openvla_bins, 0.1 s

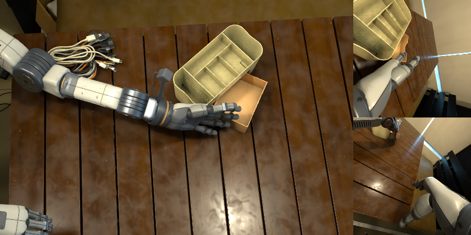R -332 220 1116, -2 33 94, 100 5 1, 96, tips 15 -12 123, 21 106 124, 4 106 125, -13 107 122, -28 104 102. L 108 45 1196, 74 64 -20, -52 36 -77, 49, tips 69 -87 87, 34 -146 93, 5 -157 98, -23 -148 93, -49 -123 83. Camera 1266, 2 -32 -95

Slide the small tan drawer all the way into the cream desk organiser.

128 128 128 128 128 128 255 128 128 128 128 128 128 128 128 128 128 128 128 128 128 128 128 128 129 128 128 128 131 128 128 128 128 128 128 128 128 128 128 128 128 128 128 128
